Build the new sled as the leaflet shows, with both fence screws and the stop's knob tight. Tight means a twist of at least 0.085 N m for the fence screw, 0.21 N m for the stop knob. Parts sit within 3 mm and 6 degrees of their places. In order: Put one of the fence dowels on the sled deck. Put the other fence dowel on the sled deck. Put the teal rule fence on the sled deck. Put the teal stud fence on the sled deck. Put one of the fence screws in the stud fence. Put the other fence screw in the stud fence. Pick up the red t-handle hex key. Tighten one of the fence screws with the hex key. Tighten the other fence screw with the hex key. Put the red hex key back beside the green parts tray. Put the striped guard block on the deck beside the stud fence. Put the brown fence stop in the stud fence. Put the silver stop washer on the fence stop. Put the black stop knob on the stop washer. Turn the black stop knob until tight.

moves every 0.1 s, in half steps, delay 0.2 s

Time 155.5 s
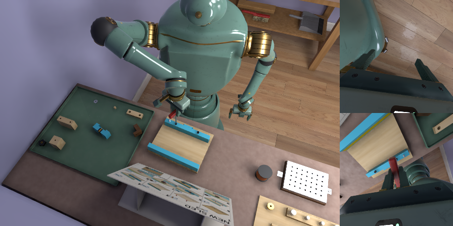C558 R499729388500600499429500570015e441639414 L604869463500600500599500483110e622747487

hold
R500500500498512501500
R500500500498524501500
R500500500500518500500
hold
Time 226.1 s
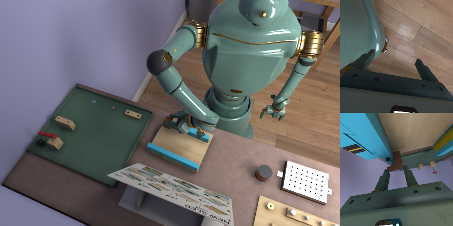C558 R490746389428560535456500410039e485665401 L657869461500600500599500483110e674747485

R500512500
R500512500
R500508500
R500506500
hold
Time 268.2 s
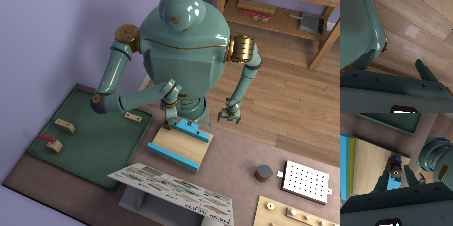C558 R491747392496600500487499599032e423709390 L585869456500600500599500483110e602747480

R500498500500500500490
R500498500500500500490
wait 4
R500500500500550500500
R500500500500598500500
R498500501498614501500e490462494
R498500501498616501500
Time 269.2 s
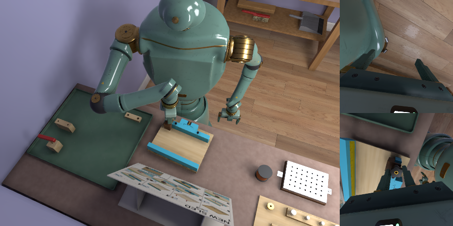C558 R491747392496600501513499599032e422705389 L585868456500600500599500483110e602747480

R496502502500616500500
R496502502500614500500
R496502502501614502500e491464500
R496502502501614502500
R496502502501614502500
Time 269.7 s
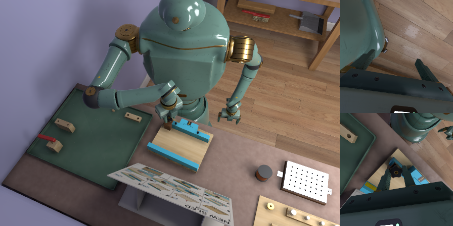C558 R491747392500600503595499533032e419694389 L585869456500600500599500483110e602747480

R498502501501614502500
R498502501501616502500e498466501
R498502501500616500500
R499502503500614500500
R499500503501614502500
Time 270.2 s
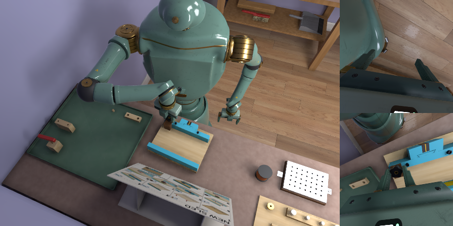C558 R491747392503600502579499438032e417686389 L585869456500600500599500483110e602747480

R499500503500614500500
R498500501500614500500e506464503
R499500503502616499500
R501500502502616499500
R501500502500614500500
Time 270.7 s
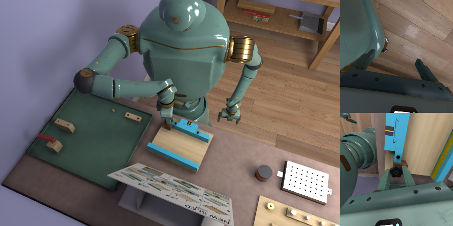C558 R491747392504600498470499405032e419672390 L585869456500600500599500483110e602747480

R501500502500616500500
R501500502502616499500
R501500502502614499500
R500500500500614500500
R500500500500616500500e531462511
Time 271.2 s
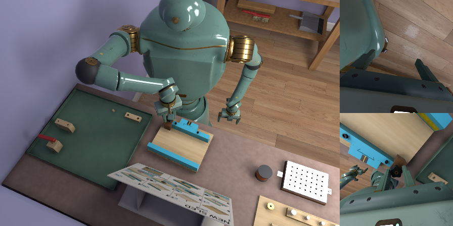C558 R491747392501600496403500474032e425661392 L585869456500600500599500483110e602747480

R502502499500616500500
R502502499500606500500
R502502499500566500500
R502502499500522500514
R502502499500502500511
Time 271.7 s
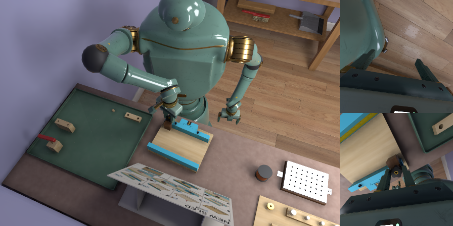C558 R491747392497600498436500577032e435649395 L585869456500600500599500483110e602747480

hold
hold
R498498501500492500500
R498498501500450500500
R500500500500406500500
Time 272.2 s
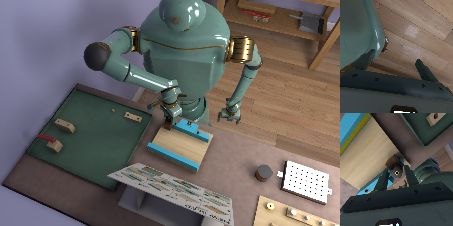C558 R491748392497600498439500579043e435649395 L585869456500600500599500483110e602747480

R500500500500388500500
R499498503500384500500
R499498503500384500500
R497500499500384500500e465552490
R497500499500384500500
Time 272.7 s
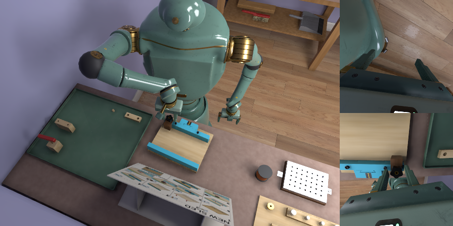C558 R491748392499600496400500510043e428657392 L585869456500600500599500483110e602747480

R498500501500386500500
R500502500500384500500
R499502498500384500500
R500500500500384500500
R500498500500384500500e488546495
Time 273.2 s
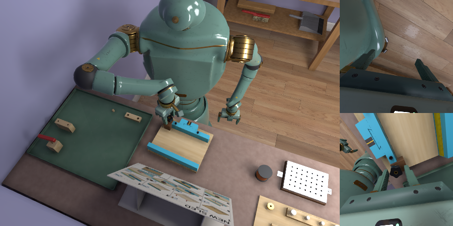C558 R491748392503600499457500410043e419673390 L585869456500600500599500483110e602747480

R500500500498386501500
R500502500500384500500
R501500502500384500500
R501498502500384500500
R503498501499384498500e504542498
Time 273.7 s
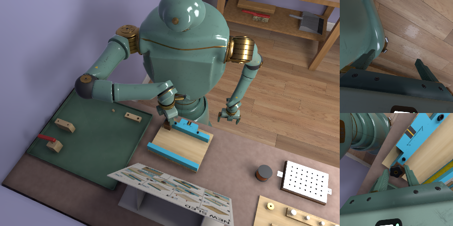C558 R491748392503600503562500422043e417685389 L585868456500600500599500483110e603747480

R501500502500386500500
R500502500498386501500
R502500499500384500500e509542500
R502500499500384500500
R501500502500384500500
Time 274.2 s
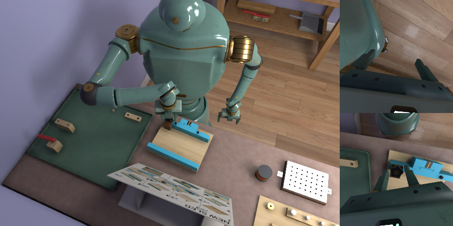C558 R491748392500600504599500510043e419693389 L585869456500600500599500483110e602747480

R499500503500384500500
R500500500500386500500e509544504
R501500502500386500500
R499500503500392500500
R499500503500434500500
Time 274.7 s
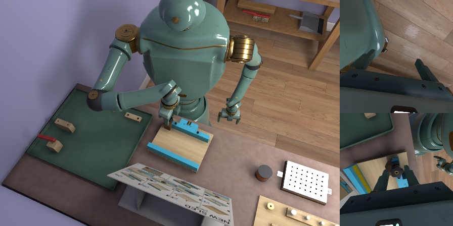C558 R491748392496600501524500597043e422707390 L585869456500600500599500483110e602747480

R501500502500478500460
R500498500500498500460
R500498500500502500468
hold
hold
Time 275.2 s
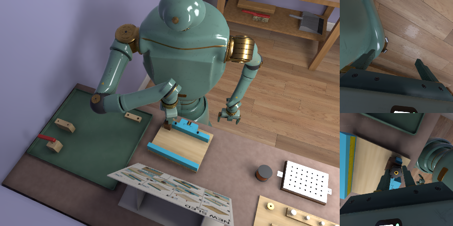C558 R491748392496600500483500599032e423709390 L585869456500600500599500483110e602747480

hold
R500500500500550500500e496486497
R500500500500598500500
R500500500500614500500
R500498500500616500500e490462494
R500498500500616500500
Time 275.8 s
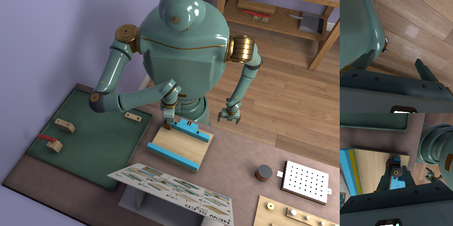C558 R491748392497600501531500595032e421703389 L585869456500600500599500483110e602747480

R498498501500616500500
R498498501500616500500
R498498501500614500500e490466503
R497498499500616500500
R499498498500616500500
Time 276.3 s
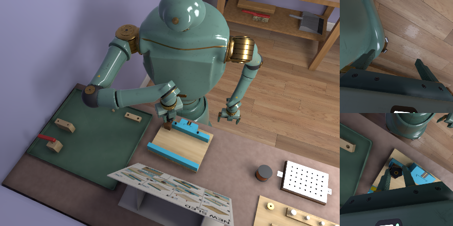C558 R491748392499600504597500524032e419694389 L585869456500600500599500483110e602747480

R500498500500614500500
R500498500500616500500
R500498500500616500500e499464503
R499498503500616500500
R501498502500616500500
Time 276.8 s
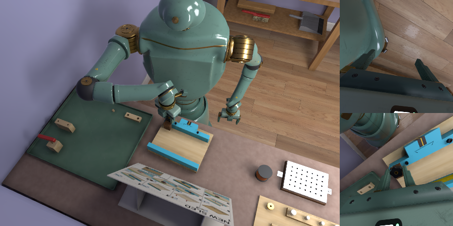C558 R491748392503600502565500424032e417683389 L585869456500600500599500483110e602747480

R501500502500616500500
R501500502500616500500
R501500502500614500500
R501500502500614500500e518460504
R501500502500616500500
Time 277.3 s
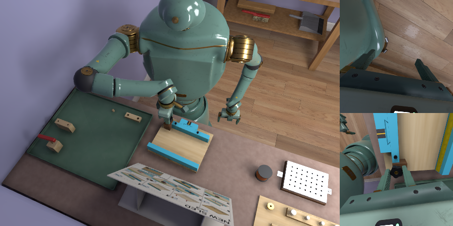C558 R491748392503600498460500408032e420672390 L585869456500600500599500483110e602747480

R501500502500616500500
R501500502500616500500
R500498500500616500500
R500498500500616500500
R500498500500616500500e534462513
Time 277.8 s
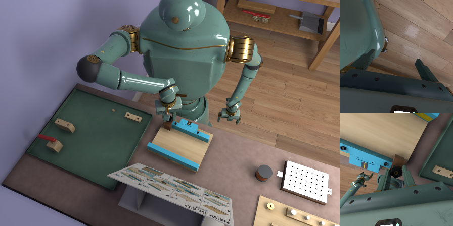C558 R491748392500600496400500495032e427659392 L585869456500600500599500483110e602747480

R500498500500608500500
R500498500500566500500
R500498500500522500514
R500498500500504500511
hold
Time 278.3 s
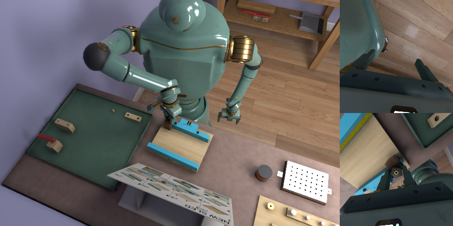C558 R491748392497600498438500578032e435649395 L585869456500600500599500483110e602747480

hold
R500498500500492500500
R501498502500454500500
R501500502500414500500
R500500500500398500500
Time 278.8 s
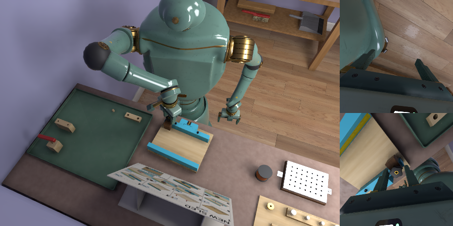C558 R491747392497600498434500575043e434650395 L585869456500600500599500483110e602747480

R500500500500396500500
R500500500500396500500
R500500500500396500500e469548489
R498502501500396500500
R498502501500396500500
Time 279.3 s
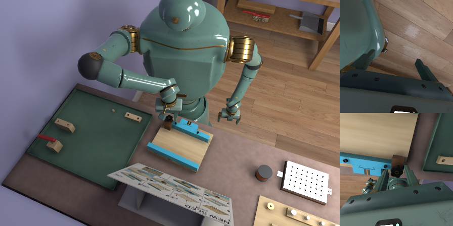C558 R491748392500600497400500498043e427659392 L585869456500600500599500483110e602747480

R498500501500396500500
R498500501500396500500
R500500500500394500500
R500500500500394500500
R499500498500396500500
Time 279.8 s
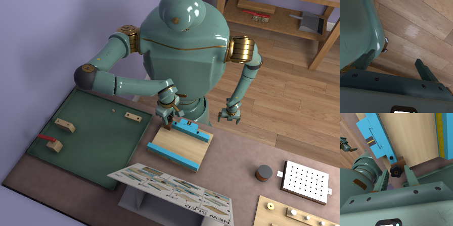C558 R491748392503600499458500409043e419673390 L585869456500600500599500483110e602747480

R500498500499396498500e490542499
R500498500499396498500
R498500501498396501500
R500502500498396501500
R502500499500404500500e503538496
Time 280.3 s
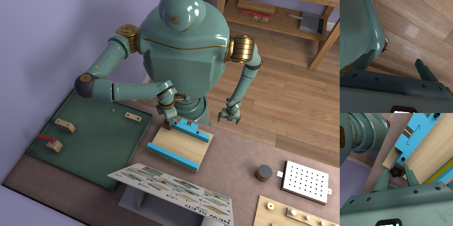C558 R491748392504600502554500416043e417684390 L585869456500600500599500483110e602747480

R500500500500440500500
R498500501500480500460
R501498502500498500460
R501498502500500500468
hold
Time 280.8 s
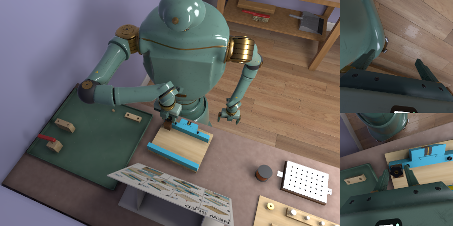C558 R491748392502600504591500459032e417689389 L585869456500600500599500483110e602747480

hold
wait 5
R499498503500550500500
R499498503500600500500
R499498503500614500500
R499498503500614500500
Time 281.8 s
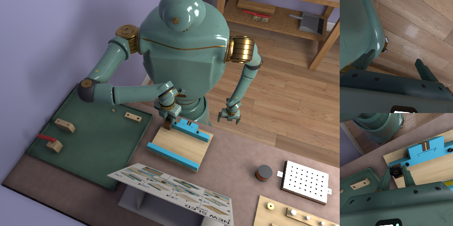C558 R491748392503600503569500428032e417685389 L585869456500600500599500483110e602747480

R499498503500616500500e506460503
R499498503500616500500
R501498502500616500500
R501498502500616500500
R501500502501616502500e524460503
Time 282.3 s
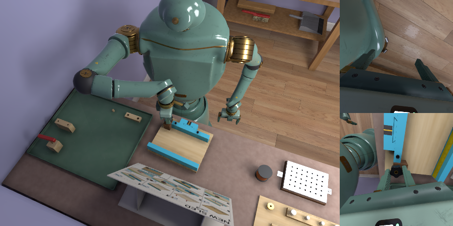C558 R491748392504600499477500403032e418675390 L585869456500600500599500483110e602747480

R500502500501612502500
R500502500500590500500
R500504500500566500500
R499504498500556500500
R501504497500554500500
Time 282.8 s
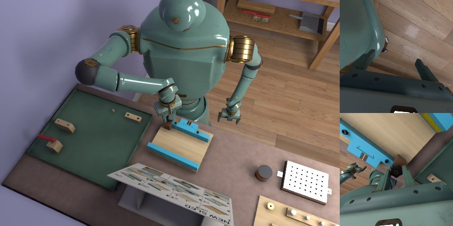C558 R491748392501600497405500469032e424663391 L585869456500600500599500483110e602747480

R501504497500554500500
R501506497500552500500
R501506497500540500500
R501506497500526500500
R499506498500520500500
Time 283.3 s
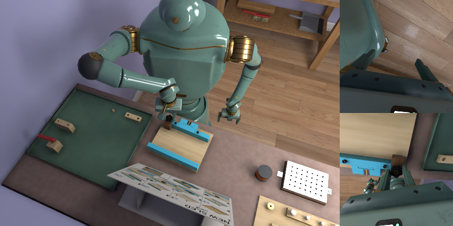C558 R491748392499600497401500513032e428658392 L585869456500600500599500483110e602747480

R499506498500520500500
R499504498500520500500
R499504498500518500500e504504498
R500504500
R500504500500504500500
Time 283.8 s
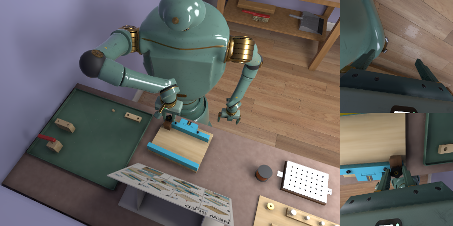C558 R491748392498600497406500533031e430656393 L585869456500600500599500483110e602747480

R500500500500500500500
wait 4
R500502500
R500504500
R499506498500504500500
R499506498500510500500
hold
hold
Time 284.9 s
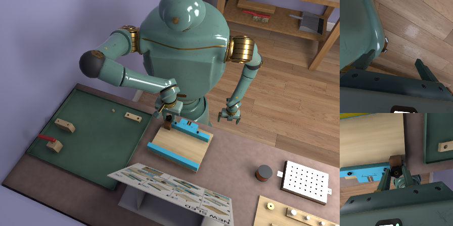C558 R491748392498600497406500535031e430656393 L585869456500600500599500483110e602747480

R499506498500510500500
R499504498500518500500
R499504498500522500500
R499504498500520500500
R499504498500514500500
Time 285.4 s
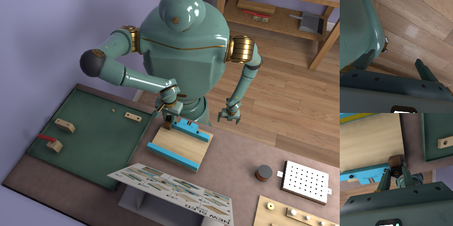C558 R491748392498600497410500543031e430655393 L585869456500600500599500483110e602747480

hold
hold
hold
R499502498500502500515
R500502500500502500513
hold
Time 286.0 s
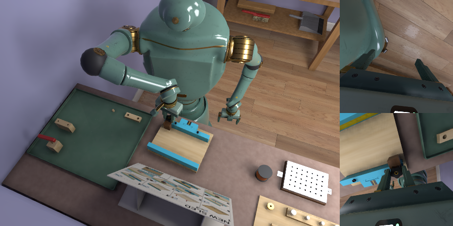C558 R491748392498600497414500551031e431654393 L585869456500600500599500483110e602747480

R500500500
R500496500
R498484501
R499466503500500500526
R503446510
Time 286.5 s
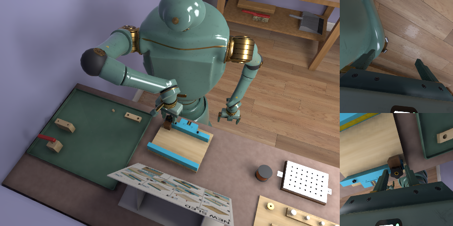C558 R491748392498600497415500552044e431653394 L585869456500600500599500483110e602747480

R506432515
R505428518
R503432519500500500500
R503446514
R504464507
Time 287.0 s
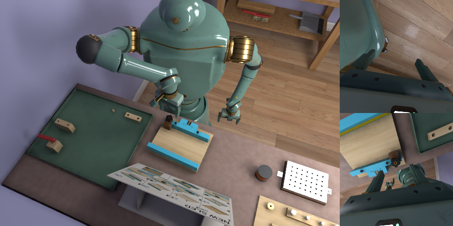C558 R491733395498600497415500552070e429644400 L585869456500600500599500483110e602747480

R503482501
R500494500
hold
hold
hold
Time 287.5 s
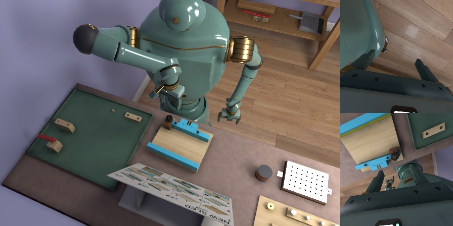C558 R492724397498600497415500552070e428639405 L585869456500600500599500483110e602747480

hold
R500502500
hold
hold
R500500500
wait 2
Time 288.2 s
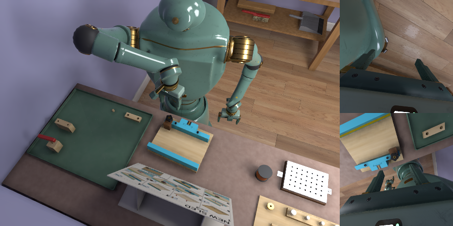C558 R492725396498600497415500552070e428639404 L585869456500600500599500483110e602747480

hold
hold
hold
hold
hold
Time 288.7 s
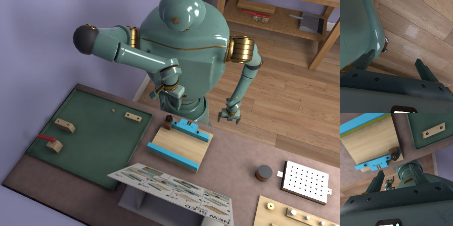C558 R492725396498600497415500552070e428639404 L585869456500600500599500483110e602747480

done
